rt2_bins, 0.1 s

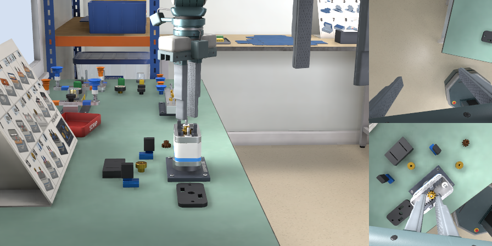R 624 -75 134, 1 0 -100, -94 -35 0, 22. L 622 403 307, 0 0 -100, 0 -100 0, 128. Base. Camera 1125 1062 439, -39 -89 -26, -92 40 1

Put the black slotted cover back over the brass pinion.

0 132 140 129 128 128 116 211 128 128 128 128 128 128 0 128 128 128
